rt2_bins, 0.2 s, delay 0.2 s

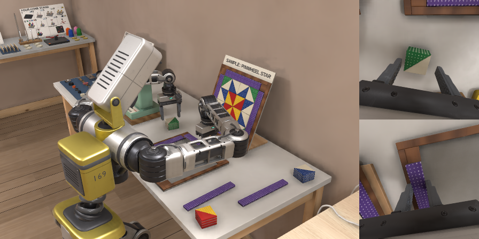R 471 -54 827, -1 -4 -100, -99 13 0, 29. L 529 269 846, -1 -1 -100, -92 40 0, 74. Base. Camera -492 -977 1658, 58 67 -46, 74 -67 -4

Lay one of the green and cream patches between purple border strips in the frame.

0 128 128 128 128 128 128 201 128 128 128 128 128 128 83 128 128 128
